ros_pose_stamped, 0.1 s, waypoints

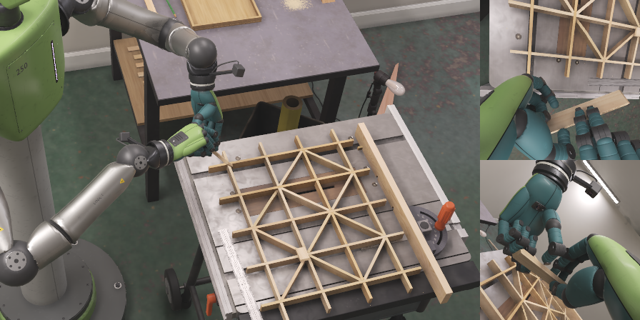R 517 104 197, 48 47 -74, 22 75 63, 2, tips 15 38 124, 24 55 125, 7 55 125, -10 41 56, -22 42 51. L 488 120 181, 16 -89 -44, -29 -46 84, 20, tips 17 -23 106, 17 -71 108, 6 -43 72, -10 -40 63, -22 -40 57. Camera 999 -1004 1636, -22 60 -77, 90 44 8
right_pose: {position: {x: 0.5166, y: 0.1045, z: 0.1973}, orientation: {x: 0.187, y: 0.913, z: 0.302, w: 0.203}}
right_gripper: {position: 0.0020}
right_thumb: {thumb_x: 0.0149, thumb_y: 0.0380, thumb_z: 0.1238}
right_index: {index_x: 0.0237, index_y: 0.0551, index_z: 0.1248}
right_middle: {middle_x: 0.0070, middle_y: 0.0549, middle_z: 0.1248}
right_ring: {ring_x: -0.0099, ring_y: 0.0414, ring_z: 0.0563}
right_little: {little_x: -0.0218, little_y: 0.0417, little_z: 0.0506}
left_pose: {position: {x: 0.4879, y: 0.1201, z: 0.1806}, orientation: {x: 0.843, y: -0.087, z: 0.144, w: 0.510}}
left_gripper: {position: 0.0196}
left_thumb: {thumb_x: 0.0168, thumb_y: -0.0226, thumb_z: 0.1064}
left_index: {index_x: 0.0170, index_y: -0.0709, index_z: 0.1083}
left_middle: {middle_x: 0.0063, middle_y: -0.0434, middle_z: 0.0716}
left_ring: {ring_x: -0.0097, ring_y: -0.0402, ring_z: 0.0634}
left_little: {little_x: -0.0219, little_y: -0.0401, little_z: 0.0569}

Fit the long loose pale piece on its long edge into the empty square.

right_pose: {position: {x: 0.5158, y: 0.1040, z: 0.1962}, orientation: {x: 0.191, y: 0.914, z: 0.297, w: 0.200}}
right_gripper: {position: 0.0000}
right_thumb: {thumb_x: 0.0172, thumb_y: 0.0544, thumb_z: 0.1177}
right_index: {index_x: 0.0217, index_y: 0.0474, index_z: 0.1221}
right_middle: {middle_x: 0.0060, middle_y: 0.0470, middle_z: 0.1208}
right_ring: {ring_x: -0.0100, ring_y: 0.0416, ring_z: 0.0562}
right_little: {little_x: -0.0210, little_y: 0.0404, little_z: 0.0518}
left_pose: {position: {x: 0.4876, y: 0.1192, z: 0.1812}, orientation: {x: 0.843, y: -0.087, z: 0.144, w: 0.510}}
left_gripper: {position: 0.0199}
left_thumb: {thumb_x: 0.0167, thumb_y: -0.0229, thumb_z: 0.1062}
left_index: {index_x: 0.0170, index_y: -0.0706, index_z: 0.1083}
left_middle: {middle_x: 0.0063, middle_y: -0.0435, middle_z: 0.0730}
left_ring: {ring_x: -0.0098, ring_y: -0.0405, ring_z: 0.0648}
left_little: {little_x: -0.0217, little_y: -0.0402, little_z: 0.0569}
